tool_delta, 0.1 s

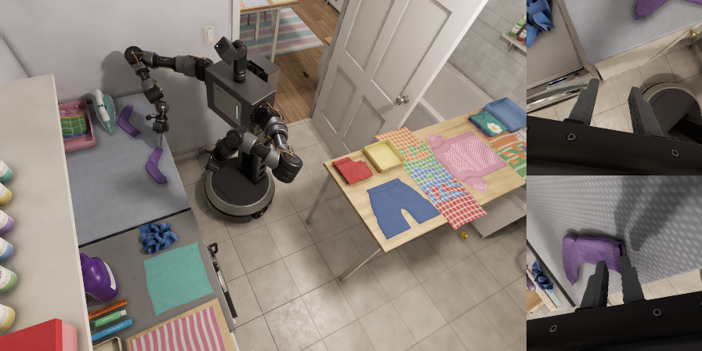R -471 1362 1106, -10 75 -66, 12 67 74, 16. L -163 1167 802, -50 87 -1, 14 9 99, 38. Base. Camera 2238, 8 83 56, 100 -9 0

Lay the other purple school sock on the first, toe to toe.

R500501496500500500500 L500500500 B500500500
